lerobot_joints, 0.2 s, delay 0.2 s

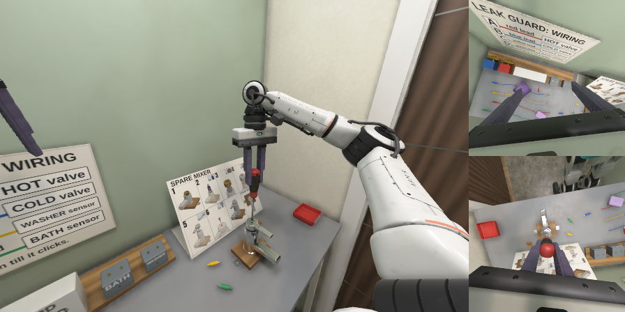R joints 131 68 -106 89 -73 114 -136, 408 -430 315, -4 1 -100, 36 93 0, 31. L joints 123 7 -79 47 97 -106 65, 567 64 459, 31 -8 -95, 33 -93 19, 128. Torso joints 393. Base. Camera 135 -66 554, 66 -67 -33, -71 -70 0
{"right_j1.pos": 131.3, "right_j2.pos": 67.6, "right_j3.pos": -106.0, "right_j4.pos": 89.1, "right_j5.pos": -73.1, "right_j6.pos": 114.2, "right_j7.pos": -136.2, "right_grip.pos": 24, "left_j1.pos": 123.2, "left_j2.pos": 7.1, "left_j3.pos": -79.5, "left_j4.pos": 47.5, "left_j5.pos": 96.8, "left_j6.pos": -106.2, "left_j7.pos": 65.1, "left_grip.pos": 100, "t1.pos": 393.0, "forward.pos": 0.0, "left.pos": 0.0, "turn_left.pos": 0.0}

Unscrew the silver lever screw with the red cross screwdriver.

{"right_j1.pos": 130.7, "right_j2.pos": 67.5, "right_j3.pos": -105.8, "right_j4.pos": 89.4, "right_j5.pos": -73.9, "right_j6.pos": 114.1, "right_j7.pos": -166.3, "right_grip.pos": 0, "left_j1.pos": 123.3, "left_j2.pos": 6.8, "left_j3.pos": -79.5, "left_j4.pos": 46.9, "left_j5.pos": 96.7, "left_j6.pos": -106.2, "left_j7.pos": 64.8, "left_grip.pos": 100, "t1.pos": 392.4, "forward.pos": 0.0, "left.pos": 0.0, "turn_left.pos": 0.0}
